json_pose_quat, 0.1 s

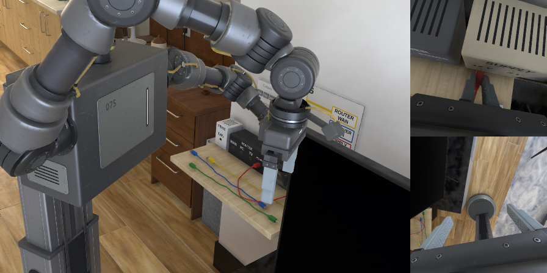R 521 -77 1331, 0 0 -100, 0 -100 0, 110. L 404 654 849, 22 44 -87, 89 -45 0, 14. Base. Camera 700 -788 1781, -38 81 -46, 89 45 6
{"right": {"position": [0.521, -0.077, 1.331], "rotation": [0.000, 1.000, 0.000, 0.000], "gripper": 0.110}, "left": {"position": [0.404, 0.654, 0.849], "rotation": [0.134, -0.824, -0.506, -0.217], "gripper": 0.014}, "base": [0.000, 0.000, 0.000]}

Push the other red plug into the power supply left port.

{"right": {"position": [0.521, -0.076, 1.331], "rotation": [0.000, 1.000, 0.000, 0.001]}, "left": {"position": [0.406, 0.659, 0.850], "rotation": [0.137, -0.822, -0.507, -0.222], "gripper": 0.000}}
